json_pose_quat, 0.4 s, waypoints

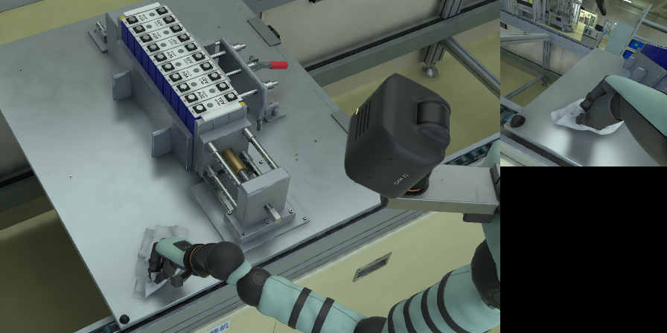R 537 -280 896, 31 8 -95, 56 -82 11, 0, tips 15 40 125, 21 53 126, 5 50 127, -11 47 122, -28 48 109. Base. Camera 456 590 2330, -6 -64 -77, -100 -1 9
{"arm": {"position": [0.537, -0.280, 0.896], "rotation": [0.008, 0.941, 0.298, 0.162], "gripper": 0.000, "thumb": [0.015, 0.040, 0.125], "index": [0.021, 0.053, 0.126], "middle": [0.005, 0.050, 0.127], "ring": [-0.011, 0.047, 0.122], "little": [-0.028, 0.048, 0.109]}, "base": [0.000, 0.000, 0.000]}

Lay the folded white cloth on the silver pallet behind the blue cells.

{"arm": {"position": [0.539, -0.284, 0.888], "rotation": [0.012, 0.949, 0.295, 0.112], "thumb": [0.017, 0.055, 0.121], "index": [0.020, 0.044, 0.123], "middle": [0.005, 0.045, 0.124], "ring": [-0.011, 0.048, 0.122], "little": [-0.029, 0.049, 0.110]}}
